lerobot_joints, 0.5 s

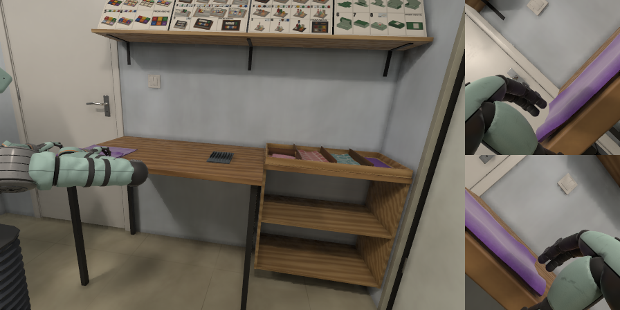R joints 82 59 -61 131 32 -107 120, 624 -117 813, 67 0 -75, 75 0 67, 60, tips 12 3 105, 18 76 105, 3 76 105. L joints 75 55 -52 130 29 -106 112, 625 121 813, 67 0 -75, -75 0 -67, 60, tips 12 -3 104, 18 -76 105, 3 -76 105. Torso joints 55. Base. Camera -295 -850 1158, 95 13 -27, 15 -99 6
{"right_j1.pos": 81.6, "right_j2.pos": 58.9, "right_j3.pos": -60.7, "right_j4.pos": 130.6, "right_j5.pos": 31.8, "right_j6.pos": -107.0, "right_j7.pos": 119.6, "right_grip.pos": 75, "right_thumb_x.pos": 12.5, "right_thumb_y.pos": 3.0, "right_thumb_z.pos": 104.6, "right_index_x.pos": 17.8, "right_index_y.pos": 76.0, "right_index_z.pos": 105.5, "right_middle_x.pos": 3.0, "right_middle_y.pos": 76.0, "right_middle_z.pos": 105.5, "left_j1.pos": 74.6, "left_j2.pos": 55.5, "left_j3.pos": -52.3, "left_j4.pos": 130.3, "left_j5.pos": 29.3, "left_j6.pos": -106.4, "left_j7.pos": 112.2, "left_grip.pos": 75, "left_thumb_x.pos": 12.3, "left_thumb_y.pos": -3.1, "left_thumb_z.pos": 104.4, "left_index_x.pos": 17.8, "left_index_y.pos": -76.1, "left_index_z.pos": 105.1, "left_middle_x.pos": 3.4, "left_middle_y.pos": -75.9, "left_middle_z.pos": 105.2, "t1.pos": 54.8, "forward.pos": 0.0, "left.pos": 0.0, "turn_left.pos": 0.0}

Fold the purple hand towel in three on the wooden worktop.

{"right_j1.pos": 79.8, "right_j2.pos": 58.1, "right_j3.pos": -64.8, "right_j4.pos": 129.5, "right_j5.pos": 22.3, "right_j6.pos": -105.7, "right_j7.pos": 122.4, "right_grip.pos": 76, "right_thumb_x.pos": 12.5, "right_thumb_y.pos": 2.6, "right_thumb_z.pos": 104.6, "right_index_x.pos": 17.8, "right_index_y.pos": 76.3, "right_index_z.pos": 105.5, "right_middle_x.pos": 3.0, "right_middle_y.pos": 76.2, "right_middle_z.pos": 105.5, "left_j1.pos": 72.3, "left_j2.pos": 55.1, "left_j3.pos": -55.8, "left_j4.pos": 129.3, "left_j5.pos": 19.2, "left_j6.pos": -103.6, "left_j7.pos": 113.9, "left_grip.pos": 76, "left_thumb_x.pos": 12.4, "left_thumb_y.pos": -2.7, "left_thumb_z.pos": 104.3, "left_index_x.pos": 17.8, "left_index_y.pos": -76.4, "left_index_z.pos": 105.0, "left_middle_x.pos": 3.9, "left_middle_y.pos": -76.3, "left_middle_z.pos": 105.2, "t1.pos": 54.6, "forward.pos": -0.1, "left.pos": 0.0, "turn_left.pos": 0.0}
